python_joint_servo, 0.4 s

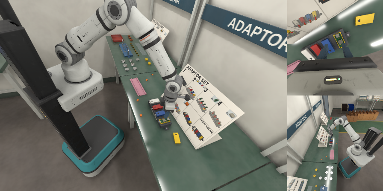R joints 74 47 94 1 38 -18, 219 -559 882, 1 0 -100, -83 -55 0, 46. Torso joints 555. Base. Camera -263 -694 1480, 61 37 -70, 58 -81 7
arm.servo_j([1.297, 0.822, 1.641, 0.009, 0.671, -0.321])
arm.gripper.move(0.046)
torso.move(0.555)
base.move(0.000, 0.000, 0.000)

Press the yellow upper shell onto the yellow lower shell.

arm.servo_j([1.370, 0.933, 1.404, 0.004, 0.799, 0.410])
